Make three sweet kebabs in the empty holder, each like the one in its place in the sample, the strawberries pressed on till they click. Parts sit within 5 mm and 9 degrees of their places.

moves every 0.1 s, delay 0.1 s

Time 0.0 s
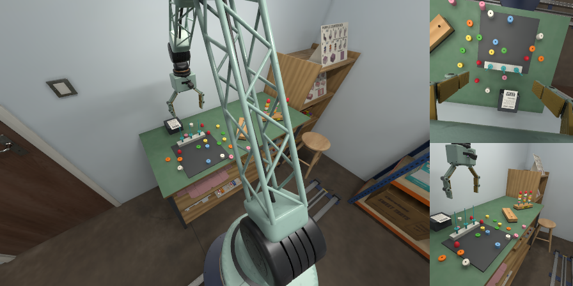C546 R460634446500600501416500446176e499476362

hold
R504500498
R511499496500502500500
R520498492500503500500
R527499490500504500500
R533498488500504500500
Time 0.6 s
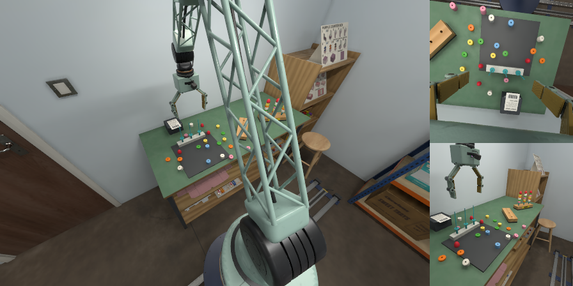C546 R466633444500600501414500448176e502474361

R538498485500505500500
R541499484499506500500
R541500485499506499500
R541500486499506499500
R542499485499505499500
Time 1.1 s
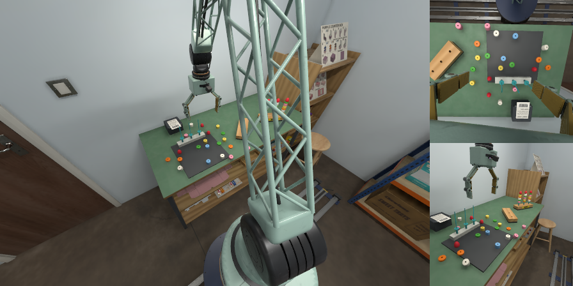C546 R488633436499600501409499458176e513467355

R542499485499505498500
R539499486499505498500
R534499487499505498500
R530499489499504498500
R523500492499503498500
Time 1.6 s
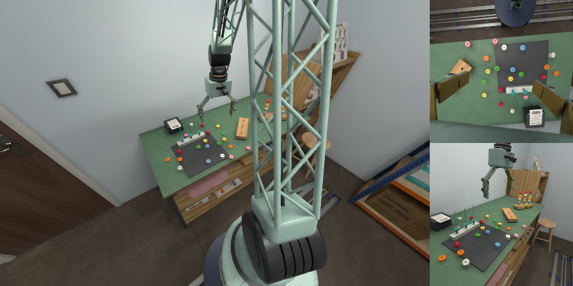C546 R508633429499600501406499467176e525462350

R517500494500502499500
R509501497
R504500498499501499500
hold
hold
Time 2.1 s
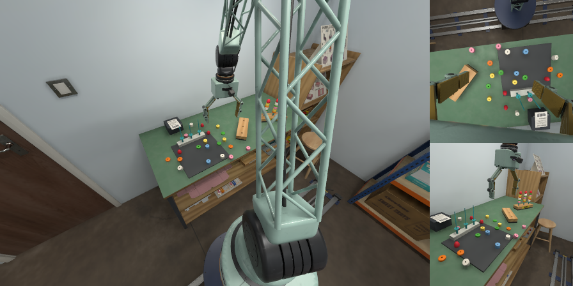C546 R515633427499600501405499470176e529460348

R506501504500501499500
R512501508501503499500
R520502513501505500500
R525503516502507500500
R530504522503508500500
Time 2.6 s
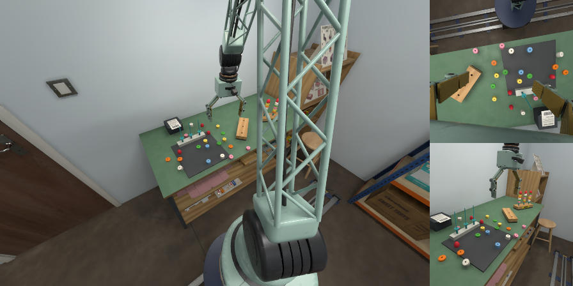C546 R521633431500600501403500475176e531461350

R532503524503509499500
R534503525503510499500
R536504525503510499500
R536504524503509499500
R534504525503509499500
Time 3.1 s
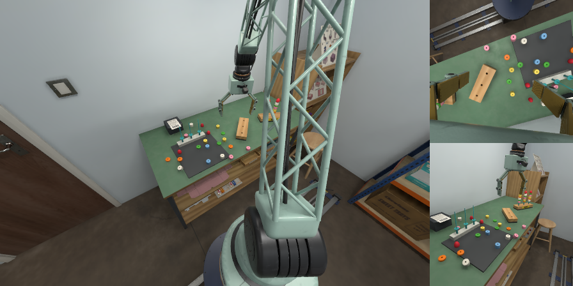C546 R539635444500600505400500492176e540465357

R533504523503509499500
R532503522504509498500
R527502518504508498500
R521502514503506498500
R516502511502504499500
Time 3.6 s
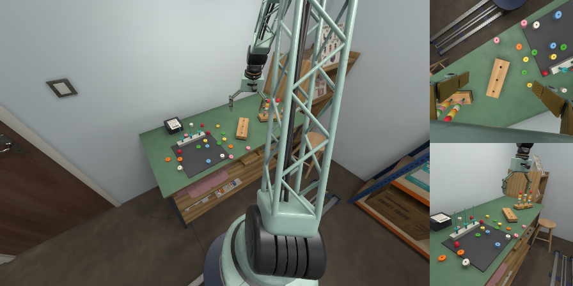C546 R555637455501600509400500508176e548470364

R512501509502503499500
R507501505
R502500501501501499500
hold
hold
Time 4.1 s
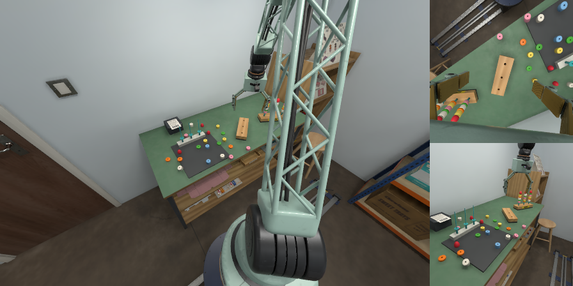C546 R560637458502599510401501513176e551471366

R506501503
R514500507501500499500
R522500510502501500500
R527499512502501500500
R534498515502501500500
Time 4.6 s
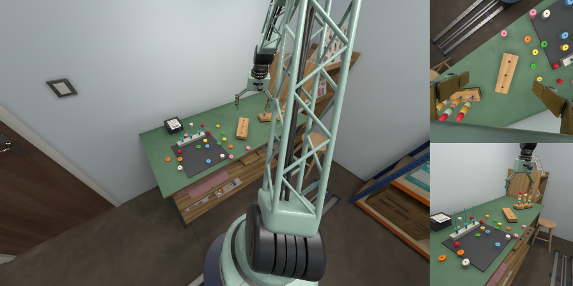C546 R567637462503599512401501513176e554472366

R536498517503502499500
R538498517503502499500
R539498517503502499500
R540498518503502499500
R540497517503502498500
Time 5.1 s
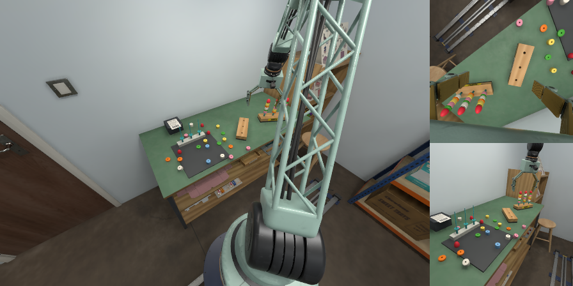C546 R587636471503599515401500516176e564476370

R539497516504502498500
R539498516504502498500
R538499516504502499500
R536499517503501499500
R531498515503501498500
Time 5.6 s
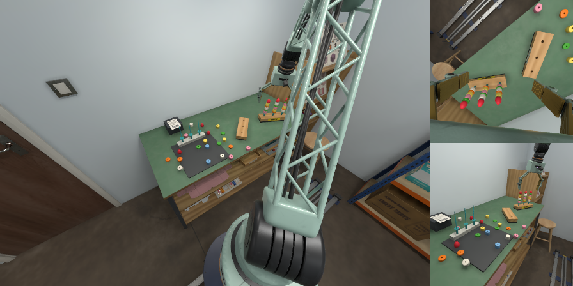C546 R608635480504598520402500519176e575481373

R524499512503501498500
R517499508
R513499506502501499500
R506500504
hold
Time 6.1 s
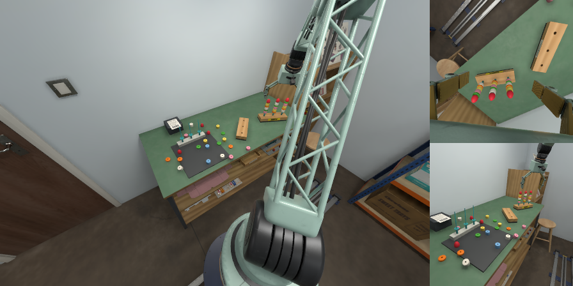C546 R619635485505597522402500521176e581485375

hold
hold
R492500498
R483499496499500500486
R473497494498500500500
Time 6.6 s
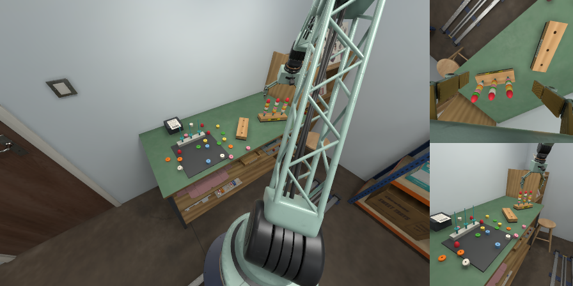C546 R616635485505597523402500521176e580485375

R466497493498500500473
R459498491497500500500
R455499491496500501472
R454499492496500501500
R454499491496500502482
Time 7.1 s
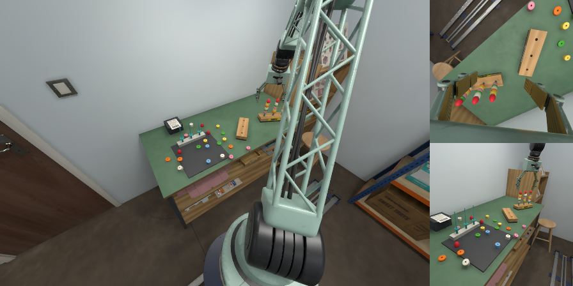C546 R596634481505598519402501521136e570480373

R454500490497500502500
R455502489496500502482
R454501489496500502500
R454500490496500502482
R453500490496500502500
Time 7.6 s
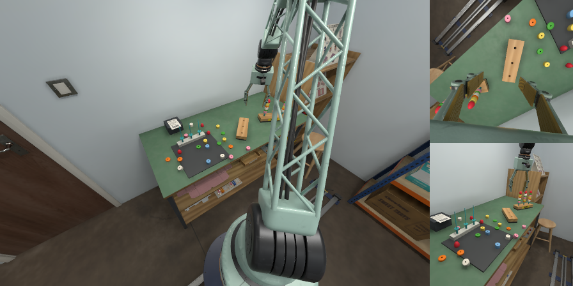C546 R571634475504599513402501522105e557477372

R451501491496500502482
R451501491496499502500
R452499491497499502482
R453498490497500502500
R453499489496500502482
